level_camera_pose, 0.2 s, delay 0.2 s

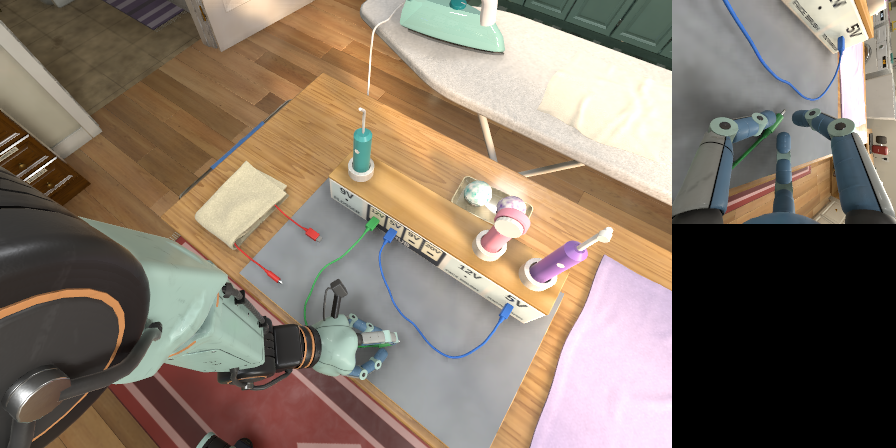R 62 619 79, 78 62 11, 43 -40 -81, 23, tips 0 -19 146, 17 10 146, -17 9 146. Base. Camera 661, -3 89 45, 100 3 0
R515655270578562511543460419023t500500500i500500500m500500500 B500500500

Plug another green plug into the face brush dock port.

R516656270578562511543460419023
